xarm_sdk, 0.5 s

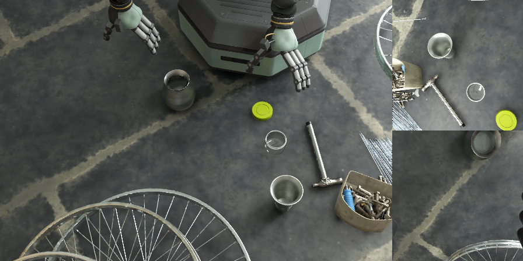R 482 -283 416, 0 0 -100, 0 100 0, 126, tips 0 -75 145, 23 74 147, 0 74 147, -23 74 147. L 521 148 403, 56 5 -83, -36 -89 -30, 126, tips 0 87 137, 23 -87 139, 0 -87 139, -23 -87 139. Camera 1377 206 1587, -47 -17 -86, -25 97 -6
right.set_servo_cartesian([481.7, -283.3, 415.8, 179.9, -0.1, -179.9])
right.set_gripper_position(850)
right.move_thumb(0.0, -75.3, 145.1)
right.move_index(23.0, 73.6, 146.7)
right.move_middle(0.0, 73.6, 146.7)
right.move_ring(-23.0, 73.6, 146.7)
left.set_servo_cartesian([521.2, 147.6, 402.8, -160.2, -28.5, -31.6])
left.set_gripper_position(850)
left.move_thumb(0.0, 87.5, 137.3)
left.move_index(23.0, -86.7, 138.7)
left.move_middle(0.0, -86.7, 138.7)
left.move_ring(-23.0, -86.7, 138.7)

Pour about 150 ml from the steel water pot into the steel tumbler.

right.set_servo_cartesian([515.0, -344.9, 431.1, 180.0, 0.0, -180.0])
left.set_servo_cartesian([514.4, 41.3, 407.9, -146.9, -43.7, -70.7])
left.move_thumb(0.0, 88.5, 137.3)
left.move_index(23.0, -87.7, 138.7)
left.move_middle(0.0, -87.7, 138.7)
left.move_ring(-23.0, -87.7, 138.7)
